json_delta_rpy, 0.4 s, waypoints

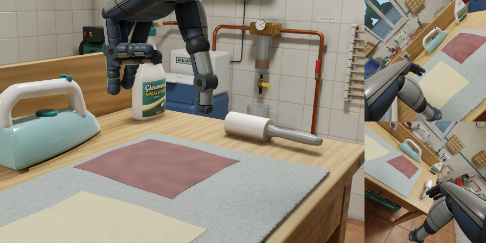R 432 0 1119, 0 0 -100, 88 48 0, 93, tips 15 -10 122, 21 103 119, 4 105 123, -13 105 119, -28 101 98. L 336 497 1098, 1 0 -100, -89 -46 -1, 93, tips 15 10 122, 24 -103 119, 6 -105 123, -9 -31 79, -19 -32 71. Camera -117 665 1197, 89 -38 -26, -39 -92 2

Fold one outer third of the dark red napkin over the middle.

{"right": {"position": {"x": -0.2, "y": 0.2, "z": -0.1}}, "left": {"position": {"x": 116.5, "y": -54.5, "z": -59.3}, "rotation": {"roll": 2.2, "pitch": -12.8, "yaw": -21.2}, "thumb": {"thumb_x": 0.0, "thumb_y": -0.2, "thumb_z": 0.0}, "index": {"index_x": -0.4, "index_y": -0.1, "index_z": 0.0}, "middle": {"middle_x": -0.4, "middle_y": 0.0, "middle_z": 0.0}, "ring": {"ring_x": -0.1, "ring_y": 0.2, "ring_z": -0.6}, "little": {"little_x": 0.4, "little_y": -0.4, "little_z": 0.4}}}
